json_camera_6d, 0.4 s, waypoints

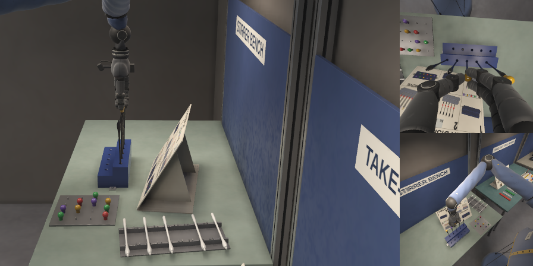R -297 -112 1959, -3 94 34, -8 -34 94, 2, tips 0 -14 176, 15 8 177, -15 13 178. Base. Camera 866, 3 -94 -34
{"arm": {"position": [-0.297, -0.112, 1.959], "rotation": [-0.996, -0.004, -0.090, -0.083, -0.343, 0.936], "gripper": 0.002, "thumb": [0.000, -0.014, 0.176], "index": [0.015, 0.008, 0.177], "middle": [-0.015, 0.013, 0.178]}, "base": [0.000, 0.000, 0.000]}

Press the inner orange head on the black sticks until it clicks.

{"arm": {"position": [-0.297, -0.105, 1.961], "rotation": [-0.996, -0.004, -0.090, -0.083, -0.343, 0.936], "gripper": 0.000, "thumb": [0.000, -0.007, 0.174], "index": [0.015, 0.006, 0.176], "middle": [-0.015, 0.005, 0.175]}, "base": [0.000, 0.000, 0.000]}
